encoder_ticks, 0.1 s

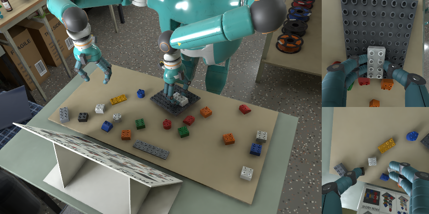R joints 109 74 -63 102 101 -100 -51, 508 -234 158, 0 0 -100, -27 96 0, 54, tips 0 -36 146, 12 35 146, -12 35 146. L joints 136 44 -103 115 101 -72 67, 414 47 56, 7 14 -99, -89 45 0, 24, tips 0 21 145, 12 -20 146, -12 -20 146. Torso joints 386. Base. Camera 1056 305 784, -59 -31 -75, -38 92 -8
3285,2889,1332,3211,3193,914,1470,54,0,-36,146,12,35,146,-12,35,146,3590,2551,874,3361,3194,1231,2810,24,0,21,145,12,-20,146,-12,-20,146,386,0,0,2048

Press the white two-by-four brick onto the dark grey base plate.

3285,2889,1332,3211,3193,915,1470,54,0,-36,146,12,35,146,-12,35,146,3589,2544,878,3357,3195,1233,2825,10,0,10,141,12,-10,143,-12,-11,143,386,0,0,2048
